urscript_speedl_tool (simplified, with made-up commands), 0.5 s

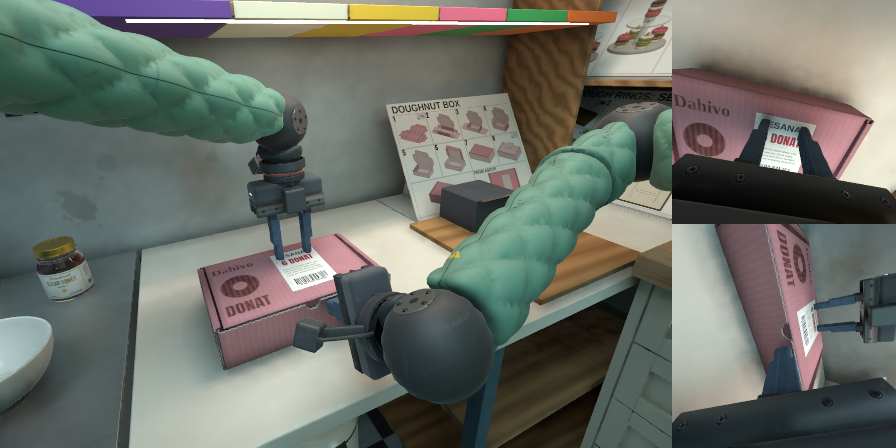R -12 297 393, -41 42 81, -19 -91 38, 0. L -85 276 529, 2 100 -4, 89 0 45, 38. Base. Camera 354, -2 40 91, 100 4 0

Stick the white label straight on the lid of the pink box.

right: speedl(in_tool([0.000, 0.000, 0.000, 0.00, 0.00, 0.00]), a=5)
right: rq_move(249)
left: speedl(in_tool([-0.054, 0.000, 0.001, 0.00, 0.00, 0.00]), a=5)
left: rq_move(167)
set_base([0.000, 0.000, 0.000])
